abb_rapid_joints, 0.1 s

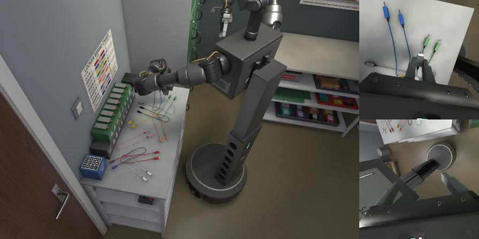R joints -38 141 52 134 -26 43 156, 317 -140 480, -34 44 -83, 59 -59 -55, 110. L joints 59 39 -84 105 -71 -28 91, 454 213 90, 10 -14 -98, -84 -54 -1, 16. Torso joints 929. Base. Camera -506 1050 1348, 44 -46 -77, -68 -73 5
T_ROB_R: MoveAbsJ [-38.3,141.4,51.5,134.1,-25.8,43.1,155.6], vmax, fine, tool0;
T_ROB_R: g_MoveTo 110.0;
T_ROB_L: MoveAbsJ [59.1,38.5,-84.4,105.2,-70.9,-27.8,91.2], vmax, fine, tool0;
T_ROB_L: g_MoveTo 15.8;
Set_torso [928.7];
Set_base [0.0,0.0,0.0];

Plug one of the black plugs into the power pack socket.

T_ROB_R: MoveAbsJ [-38.4,141.3,51.5,134.1,-25.9,43.0,155.6], vmax, fine, tool0;
T_ROB_L: MoveAbsJ [60.0,37.3,-87.9,109.3,-71.2,-25.3,74.0], vmax, fine, tool0;
T_ROB_L: g_MoveTo 0.0;
Set_base [-0.1,0.0,0.0];
